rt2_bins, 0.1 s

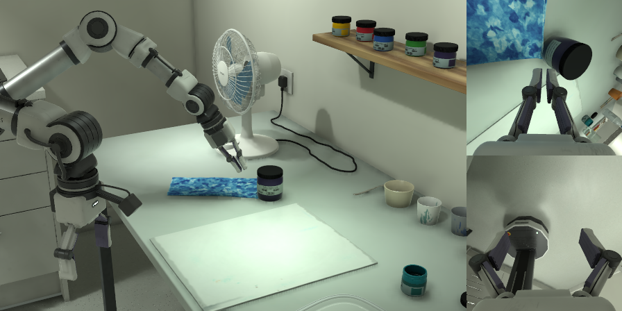R 680 -247 239, 0 0 -100, 0 -100 0, 96. L 675 535 97, 46 17 -87, 82 28 49, 6. Camera 1234 -1062 806, -32 87 -37, 94 33 -2

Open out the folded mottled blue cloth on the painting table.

0 128 128 128 128 128 128 0 128 128 123 128 128 128 233
